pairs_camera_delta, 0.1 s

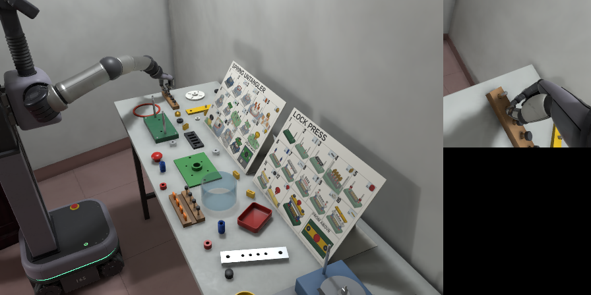R -271 -283 1920, 2 82 57, 78 -37 51, 0, tips 13 31 104, 13 48 105, 5 37 62, -8 34 55. Base. Camera 887, -2 -82 -57

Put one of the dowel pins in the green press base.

position x=+0 y=+0 z=+0 grip=+1 thumb thumb_x=+0 thumb_y=+6 thumb_z=-1 index index_x=+1 index_y=-4 index_z=-1 middle middle_x=+0 middle_y=+0 middle_z=-3 ring ring_x=+0 ring_y=+0 ring_z=-2 | base forward=+0 left=+0 turn_left=+0.0
